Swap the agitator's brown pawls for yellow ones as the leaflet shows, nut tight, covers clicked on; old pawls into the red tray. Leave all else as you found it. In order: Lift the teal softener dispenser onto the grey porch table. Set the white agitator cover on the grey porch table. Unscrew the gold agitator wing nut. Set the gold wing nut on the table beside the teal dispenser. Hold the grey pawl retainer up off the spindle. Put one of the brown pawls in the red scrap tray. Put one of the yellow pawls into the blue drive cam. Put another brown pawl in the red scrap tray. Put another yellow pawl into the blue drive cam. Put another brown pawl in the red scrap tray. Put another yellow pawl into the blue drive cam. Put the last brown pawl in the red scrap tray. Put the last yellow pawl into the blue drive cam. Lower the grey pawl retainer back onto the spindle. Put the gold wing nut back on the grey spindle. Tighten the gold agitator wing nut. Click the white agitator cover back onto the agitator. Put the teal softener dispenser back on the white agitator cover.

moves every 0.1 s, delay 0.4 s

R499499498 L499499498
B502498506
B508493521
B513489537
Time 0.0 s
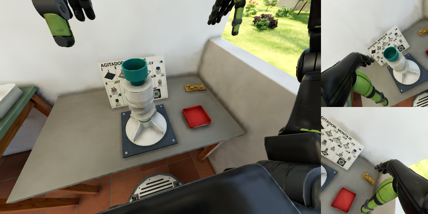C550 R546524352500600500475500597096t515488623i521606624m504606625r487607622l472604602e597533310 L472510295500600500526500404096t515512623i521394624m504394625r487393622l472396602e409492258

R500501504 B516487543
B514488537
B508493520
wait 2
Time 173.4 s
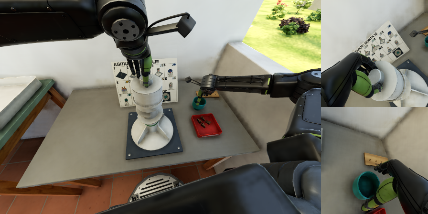C550 R564626373500600500552499586096t515490624i521601626m504604625r488604622l472603603e606549306 L487556328499600501509501400035t515478624i521428626m504428626r488434622l472432609e414510281

hold
L498499499
L498500499
L499502499
L500504499
L500504499
L499504499
L499503498
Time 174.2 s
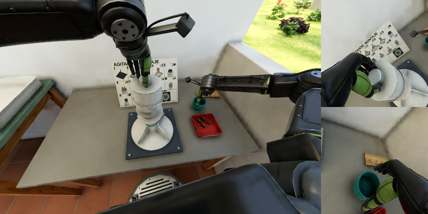C550 R564626373500600500552499586096t515490624i521601626m504604625r488604622l472603603e606549306 L486557329499600501509501400035t515478624i521428626m504428626r488434622l472432609e414510281

L500503498
L500504498
L500505499
L499506499
L499507499
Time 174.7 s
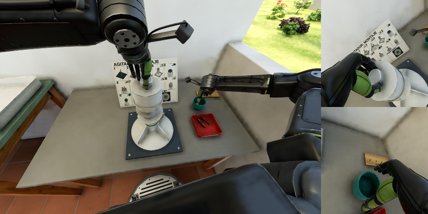C550 R564626373500600500552499586096t515490624i521601626m504604625r488604622l472603603e606549306 L487559329499600501509501400035t515478624i521428626m504428626r488434622l472432609e414511282

hold
R500499500 Lt504468489i499522494m501512496
hold
hold
R500505502
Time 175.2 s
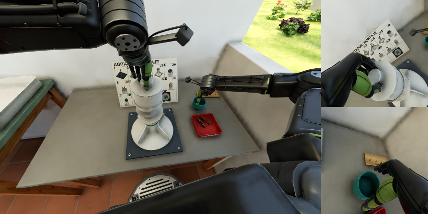C550 R564626374500600501552499586096t515490624i521601626m504604625r488604622l472603603e606549307 L487560329499600502509502400035t515478624i521428626m504428626r488434622l472432609e414512283

R501511504500499500500
R501515502
R500516500
R499515499e497503503
R499511499e497501503
R500506500
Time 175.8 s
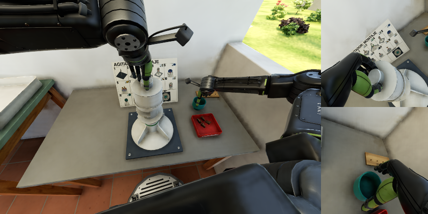C550 R564630375500600500551499586096t515490624i521601626m504604625r488604622l472603603e605550307 L487560329499600502509502400035t515478624i521428626m504428625r488434622l472432609e414512283

Ri500503499
hold
Ri500502499
L499499499500500500500
hold
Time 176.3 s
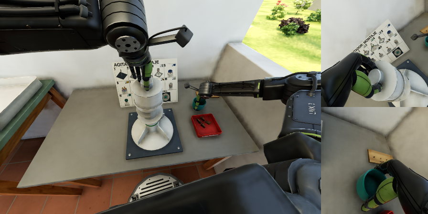C550 R564637375500600500551499586096t515490624i521602626m504604625r488604622l472603603e603552309 L487561329499600502509502400035t515478624i521428626m504428625r488434622l472432609e414512283

hold
Ri500504499
hold
Ri500505498
Ri500501499 L499499499
hold
Lt505467489m500511496
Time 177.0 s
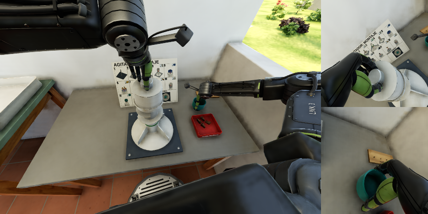C550 R564637375500600500551499586096t515490624i521601626m504604625r488604622l472603603e603552309 L487560329499600502509502400035t515479624i522428626m504428625r488434622l472432609e414512282

hold
Ri500504499
hold
Ri500505498
Ri500501499
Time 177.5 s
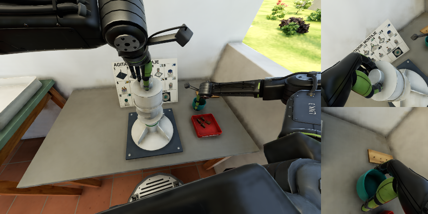C550 R564637375500600500551499586096t515490624i521601626m504604625r488604622l472603603e603552309 L487560329499600502509502400035t515479624i522428626m504428625r488434622l472432609e414512282

Rt500502500i500499500m500499500 Lt503469490i499521494
Rt500507501i500497500m500495500r499496500l500497502 Lt501484497i499510498m500505499
Rt500502500i500503499 Lt500501500i500499500m500499500
Rm500495500r500496500 Lt500502500i500498500m500498500r500497500l500497500
Rt500499500m500495500r500496500l500498501 Lt500504500i500496500m500496500r500495500l500495500
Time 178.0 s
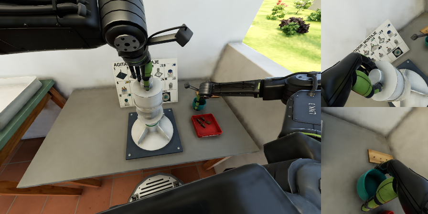C550 R564637375500600500551499586096t515490624i521602625m504604625r488604622l472603603e603552309 L487560329499600502509502400035t516479624i522428626m504429625r488434622l472432609e414512282

Rm500495500r500496500l500498501 Lt500511500i500489500m500489500r500485500l500483500
Rm500495500r500496500 Lt499513500i500488500m500488500l500483500
Rm500495500r500496500l500498501 Lt499508500i500493500m500492500r500488500
Rm500495500r500496500l500498501 Lt499502500r500493500
Rm500495500r500496500l500497501
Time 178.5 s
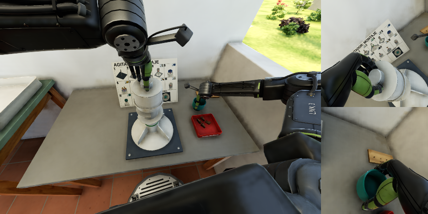C550 R564637375500600500551499586092t515492624i521601626m504598625r488599622l472599605e603552309 L487560329499600502509502400041t516482624i522425626m504426625r488432622l472430609e414512282

Rt500503501m500499500r500499500l501497501
Rt500518503i500495501m500497500 Lt500499500
Rt501533503i500487503m500493500
Rt501540500i500483503m500488499
Rt501536499m500487498
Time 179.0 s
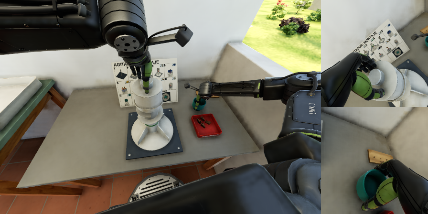C550 R564637375500600500551499586090t515491624i521601626m504591625r487593622l472596607e603552309 L487560329499600502509502400062t515492624i522415626m504415626r488415622l472413609e414512282

Ri499484502m501485498 L500502499
R499499499t500531499m501484498 L500506498499500500500
L500500498
L499490498
R499492500 L491482496
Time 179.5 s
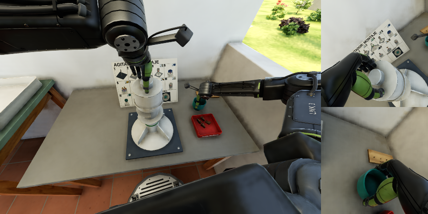C550 R564636375500600500551499586079t516501626i521598627m504593625r487593622l473594607e603552309 L487560329499600502509502400061t515491624i522415626m504415626r488415622l472413609e414512282

R499481500 L479481491
R495470497500498500500 L466486486
R489464493500496500500 L457492483
R483459489500493500500 L452496482e460507472
R478454486500491500500e505483493 L451497482e460509469
